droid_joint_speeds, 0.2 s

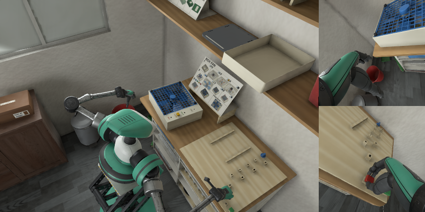R joints 107 120 -94 116 84 -51 7, 397 -544 831, 1 0 -100, 99 -17 1, 17, tips 15 30 124, 24 61 126, 7 62 125, -10 41 57, -22 41 52. L joints 70 135 -43 143 91 -56 53, 366 405 946, 0 1 -100, -90 -43 -1, 96, tips 15 12 123, 21 -106 124, 4 -106 125, -13 -107 122, -28 -104 102. Torso joints 138. Base. Camera -241 -705 2271, 42 52 -74, 77 -64 -1

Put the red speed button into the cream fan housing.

[0.08, -0.03, 0.48, -0.01, 0.23, -0.51, -0.02, 0.98, 0.000, 0.000, 0.000, 0.000, 0.000, 0.000, 0.000, 0.000, 0.000, -0.002, 0.003, -0.006, -0.001, 0.004, -0.005, 0.00, -0.01, 0.04, -0.02, 0.02, -0.03, 0.00, 0.00, 0.000, 0.000, 0.000, 0.000, 0.000, 0.000, 0.000, 0.000, 0.000, 0.000, 0.000, 0.000, 0.000, 0.000, 0.000, -0.007, 0.000, 0.000, 0.00]
